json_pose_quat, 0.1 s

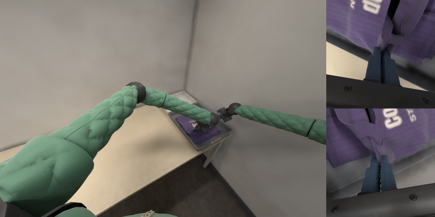R 870 -375 121, 36 25 -90, 73 52 44, 4. L 744 -190 122, 36 24 -90, -73 -52 -44, 3. Base. Camera 151 3 824, 75 10 -66, 13 -99 -1
{"right": {"position": [0.870, -0.375, 0.121], "rotation": [0.104, 0.445, 0.867, 0.199], "gripper": 0.004}, "left": {"position": [0.744, -0.190, 0.122], "rotation": [0.197, -0.865, 0.449, -0.108], "gripper": 0.003}, "base": [0.000, 0.000, 0.000]}

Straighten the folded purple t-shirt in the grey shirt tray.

{"right": {"position": [0.888, -0.361, 0.152], "rotation": [0.094, 0.447, 0.871, 0.182], "gripper": 0.001}, "left": {"position": [0.762, -0.176, 0.151], "rotation": [0.181, -0.869, 0.451, -0.099], "gripper": 0.001}}
